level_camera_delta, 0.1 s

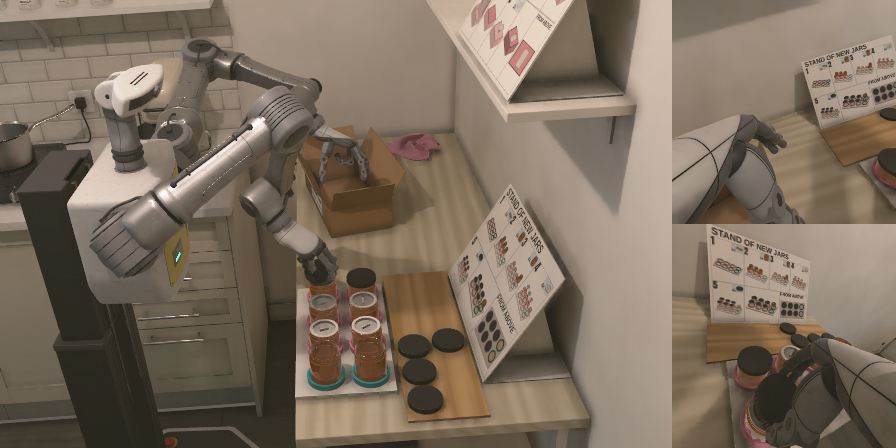R -98 989 1489, 18 96 21, 76 0 -65, 66, tips 12 10 134, 26 92 135, 7 92 135, -12 47 60. L -28 872 1752, 4 94 -34, -99 0 -12, 94, tips 10 4 134, 26 -106 136, 7 -106 135, -11 -43 71. Base. Camera 1101, -3 50 86, 100 5 0

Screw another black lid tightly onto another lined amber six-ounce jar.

R500512500500500500485t503539492i498480498m500479496r500499500 L500500500500500500501t500500500m500500500r500500500 B500500500
